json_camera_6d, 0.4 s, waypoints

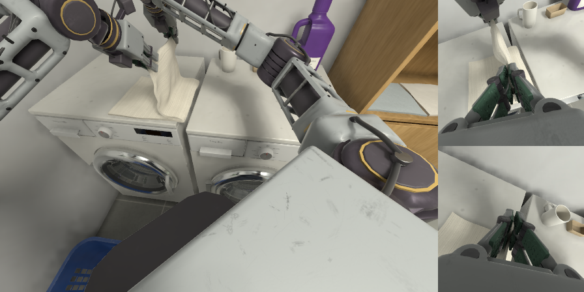R -170 -414 622, 5 -6 100, 100 0 -5, 5. L -195 -243 479, 19 -12 97, 98 13 -17, 5. Camera 423, 0 -63 -78
{"right": {"position": [-0.170, -0.414, 0.622], "rotation": [-0.007, -0.998, -0.062, 0.999, -0.004, -0.051], "gripper": 0.005}, "left": {"position": [-0.195, -0.243, 0.479], "rotation": [0.107, -0.984, -0.143, 0.976, 0.131, -0.172], "gripper": 0.005}}

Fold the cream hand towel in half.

{"right": {"position": [-0.072, -0.406, 0.616], "rotation": [0.035, -0.999, 0.014, 0.997, 0.034, -0.069], "gripper": 0.000}, "left": {"position": [-0.098, -0.234, 0.467], "rotation": [0.152, -0.972, -0.182, 0.961, 0.188, -0.202], "gripper": 0.004}}
